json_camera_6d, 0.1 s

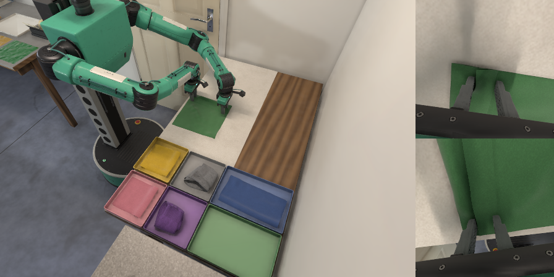R -84 -245 1455, 2 58 82, -42 75 -52, 27. L 95 -165 1394, 2 58 81, -42 74 -52, 34. Base. Camera 1013, 0 -61 -79
{"right": {"position": [-0.084, -0.245, 1.455], "rotation": [0.907, 0.332, -0.258, -0.420, 0.745, -0.518], "gripper": 0.027}, "left": {"position": [0.095, -0.165, 1.394], "rotation": [0.906, 0.333, -0.261, -0.423, 0.740, -0.523], "gripper": 0.034}, "base": [0.000, 0.000, 0.000]}

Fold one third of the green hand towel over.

{"right": {"position": [-0.086, -0.240, 1.454], "rotation": [0.907, 0.332, -0.259, -0.420, 0.749, -0.513], "gripper": 0.023}, "left": {"position": [0.094, -0.161, 1.393], "rotation": [0.906, 0.333, -0.262, -0.423, 0.746, -0.515], "gripper": 0.026}, "base": [0.000, 0.000, 0.000]}
